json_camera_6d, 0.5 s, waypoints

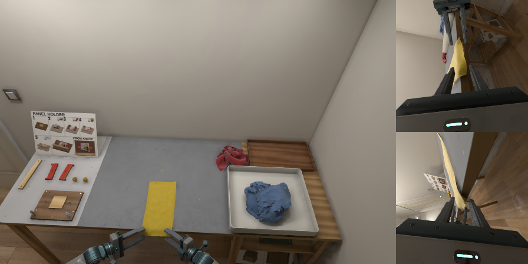R -162 544 1361, -75 -26 61, -3 94 35, 46. L -294 540 1369, 79 -20 58, -3 93 35, 46. Base. Camera 1349, 2 -71 -70
{"right": {"position": [-0.162, 0.544, 1.361], "rotation": [0.663, -0.244, 0.707, -0.032, 0.935, 0.352], "gripper": 0.046}, "left": {"position": [-0.294, 0.540, 1.369], "rotation": [0.614, 0.296, -0.732, -0.030, 0.935, 0.353], "gripper": 0.046}, "base": [0.000, 0.000, 0.000]}

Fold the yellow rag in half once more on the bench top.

{"right": {"position": [-0.165, 0.543, 1.362], "rotation": [0.664, -0.244, 0.706, -0.032, 0.935, 0.353], "gripper": 0.006}, "left": {"position": [-0.292, 0.539, 1.370], "rotation": [0.615, 0.296, -0.731, -0.030, 0.935, 0.353], "gripper": 0.006}, "base": [0.000, 0.000, 0.000]}
